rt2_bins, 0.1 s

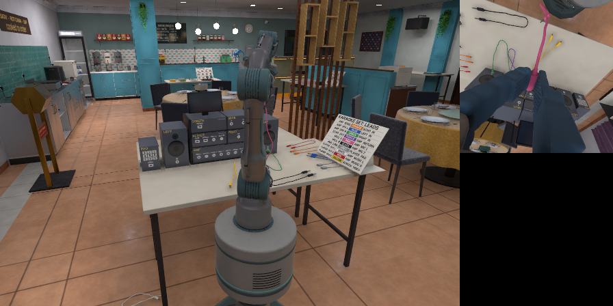R 338 -114 1294, 23 3 -97, -13 99 0, 10. Base. Camera -931 313 1511, 91 -20 -36, -22 -98 -1

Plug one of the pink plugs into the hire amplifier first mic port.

0 128 128 118 128 128 128 255 128 128 128
